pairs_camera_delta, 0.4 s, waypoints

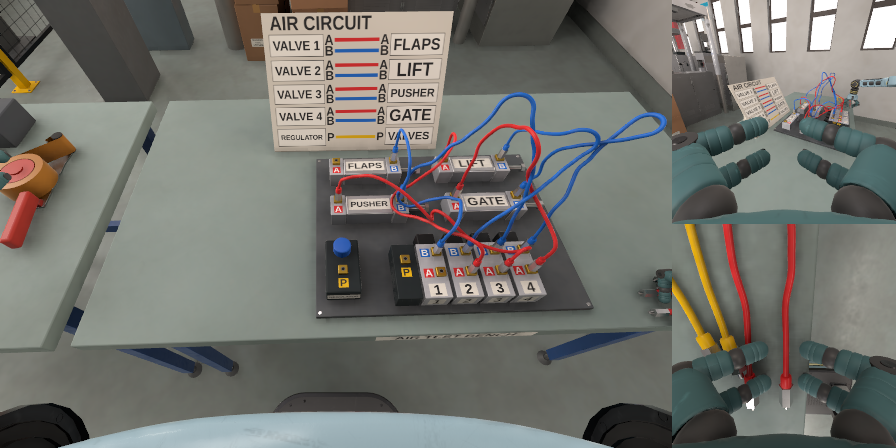R 643 168 598, 9 54 84, 3 84 -54, 26, tips 18 -21 109, 19 21 109, -19 21 109, -19 -20 108. L -424 -91 401, 87 -41 27, 49 73 -48, 26, tips 19 21 109, 19 -21 109, -19 -21 109, -19 21 109. Base. Head 0 57. Camera 1410, 0 -54 -84

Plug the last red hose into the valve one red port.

R: position x=+0 y=+2 z=+5 rotation rx=-0.4 ry=+0.3 rz=+0.4 grip=+1 thumb thumb_x=+0 thumb_y=+0 thumb_z=+0 index index_x=+0 index_y=+0 index_z=+0 middle middle_x=+0 middle_y=+1 middle_z=+0 ring ring_x=+0 ring_y=-1 ring_z=+2 | L: position x=+0 y=+0 z=+0 rotation rx=+0.0 ry=+0.0 rz=+0.0 grip=+1 thumb thumb_x=+0 thumb_y=+0 thumb_z=+0 index index_x=+0 index_y=+0 index_z=+0 middle middle_x=+0 middle_y=-1 middle_z=+0 ring ring_x=+0 ring_y=+1 ring_z=+0 | base forward=+0 left=+0 turn_left=+0.0 | head pan=-0.1 tilt=-0.1
